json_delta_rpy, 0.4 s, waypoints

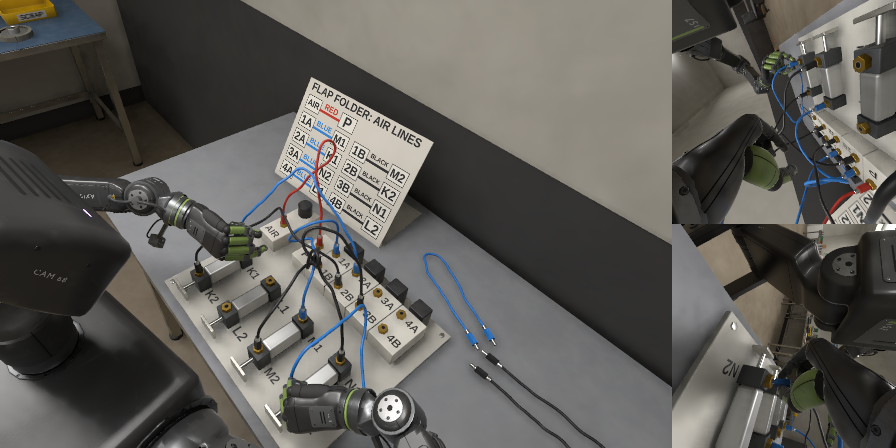R 248 -122 70, 35 68 -64, -87 49 5, 0, tips 8 37 122, 16 57 125, 7 45 63, -10 43 56, -22 42 51. L 394 102 189, 81 -47 -34, 50 86 1, 11, tips 15 -28 124, 15 -66 125, 6 -43 74, -10 -40 66, -21 -39 60. Base. Camera 15 -342 826, 58 40 -71, 61 -79 6

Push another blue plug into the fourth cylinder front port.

{"right": {"position": {"x": 0.7, "y": 0.7, "z": -8.6}, "rotation": {"roll": 0.2, "pitch": 0.7, "yaw": 0.1}, "thumb": {"thumb_x": 10.0, "thumb_y": 27.4, "thumb_z": -12.4}, "index": {"index_x": 6.0, "index_y": -29.0, "index_z": -15.2}, "middle": {"middle_x": 0.0, "middle_y": 0.0, "middle_z": -0.1}, "ring": {"ring_x": -0.4, "ring_y": -0.5, "ring_z": -0.2}, "little": {"little_x": 0.4, "little_y": 0.0, "little_z": -0.1}}, "left": {"position": {"x": 0.4, "y": 0.2, "z": -0.1}, "rotation": {"roll": 0.0, "pitch": 0.1, "yaw": 0.0}, "thumb": {"thumb_x": 0.0, "thumb_y": -0.1, "thumb_z": 0.0}, "index": {"index_x": -0.1, "index_y": 0.2, "index_z": 0.0}, "middle": {"middle_x": -0.1, "middle_y": -0.3, "middle_z": -0.1}, "ring": {"ring_x": 0.0, "ring_y": 0.1, "ring_z": 0.0}, "little": {"little_x": 0.0, "little_y": 0.0, "little_z": 0.1}}}
